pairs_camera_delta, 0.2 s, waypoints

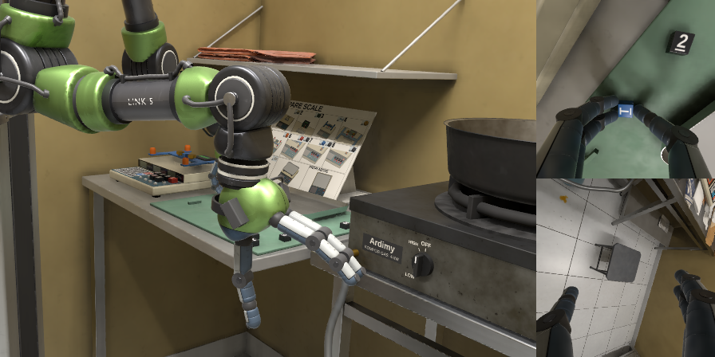R 36 135 670, 49 87 -7, 75 -46 -47, 126, tips 0 -75 146, 12 74 147, -12 74 147. L -121 35 1661, -12 96 24, 96 17 -20, 19, tips 0 19 145, 12 -18 147, -12 -17 147. Base. Camera 423, 5 -98 -21

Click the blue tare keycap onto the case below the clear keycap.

R: position x=+0 y=+0 z=+0 rotation rx=+0.0 ry=+0.0 rz=-0.1 thumb thumb_x=+0 thumb_y=+0 thumb_z=+0 index index_x=+0 index_y=+0 index_z=+0 middle middle_x=+0 middle_y=+0 middle_z=+0 | L: position x=-1 y=+1 z=+0 rotation rx=+0.0 ry=-0.1 rz=+0.1 grip=-18 thumb thumb_x=+0 thumb_y=-4 thumb_z=+0 index index_x=+0 index_y=+4 index_z=+0 middle middle_x=+0 middle_y=+4 middle_z=+0 | base forward=+0 left=+0 turn_left=+0.0
